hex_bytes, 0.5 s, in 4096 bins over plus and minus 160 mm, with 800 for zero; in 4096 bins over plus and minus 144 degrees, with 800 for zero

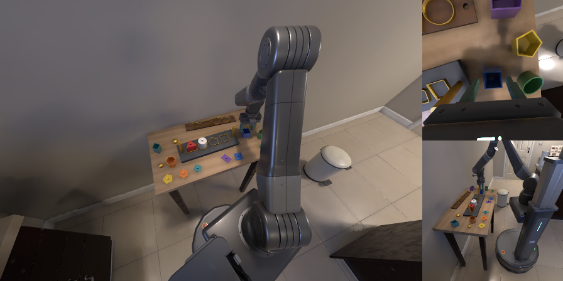R 218 641 578, 0 100 0, 99 0 16, 60. Base. Head 54 52. Camera 1519, 0 79 61, 100 0 0

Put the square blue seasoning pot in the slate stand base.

8057FE90780080080073B800800800800800
